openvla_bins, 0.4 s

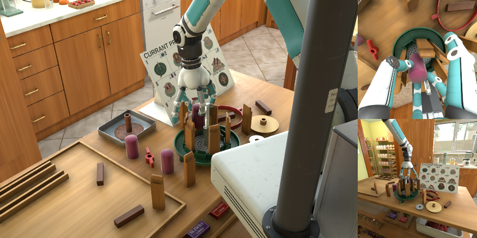R 62 -35 1253, 14 87 48, 79 19 -59, 38, tips 0 -27 146, 89 -29 145, 16 22 146, -15 21 146, -90 -29 145. Base. Camera 847, -3 -83 -56

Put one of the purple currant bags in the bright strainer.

129 162 151 128 128 128 37 128 128 128 128 128 128 128 128 128 128 128 128 128 128 128 128 128 128
